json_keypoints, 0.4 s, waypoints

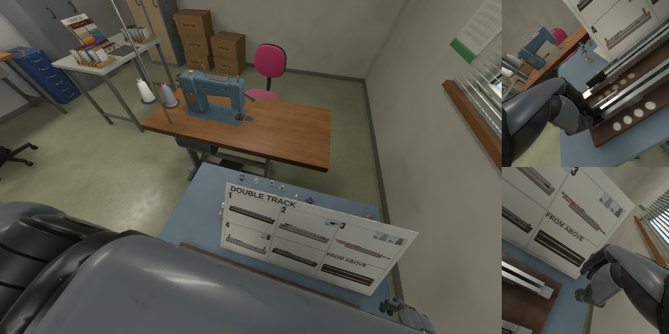R 155 -355 129, 0 0 -100, 100 -9 0, 29, tips 17 24 123, 26 69 125, 6 70 124, -13 40 66. L 66 309 62, 5 1 -100, -100 1 -5, 0, tips 17 -36 123, 24 -53 124, 6 -53 124, -14 -42 57. Base. Camera 120 21 739, 56 17 -81, 29 -96 0
{"right": {"points": [155.2, -355.2, 248.7, 130.0, -352.8, 128.8, 179.3, -357.4, 128.5], "thumb": [16.8, 23.6, 123.4], "index": [25.5, 69.3, 124.9], "middle": [5.6, 69.8, 124.4], "ring": [-13.1, 40.4, 66.3]}, "left": {"points": [60.0, 307.9, 181.7, 55.4, 309.2, 61.4, 75.9, 309.0, 62.4], "thumb": [16.8, -36.0, 122.7], "index": [24.0, -52.8, 124.2], "middle": [5.6, -53.1, 123.9], "ring": [-13.5, -42.3, 56.9]}, "base": [0.0, 0.0, 0.000]}

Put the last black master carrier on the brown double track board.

{"right": {"points": [155.3, -355.2, 248.6, 130.0, -352.9, 128.7, 179.5, -357.4, 128.5], "thumb": [17.0, 23.7, 123.5], "index": [25.2, 69.1, 125.0], "middle": [5.6, 69.9, 124.3], "ring": [-13.3, 40.1, 66.2]}, "left": {"points": [60.7, 287.7, 182.5, 55.7, 287.7, 62.2, 75.7, 287.6, 63.0], "thumb": [18.7, -50.6, 117.7], "index": [23.0, -44.0, 120.7], "middle": [5.6, -47.3, 121.0], "ring": [-13.3, -41.6, 57.4]}}
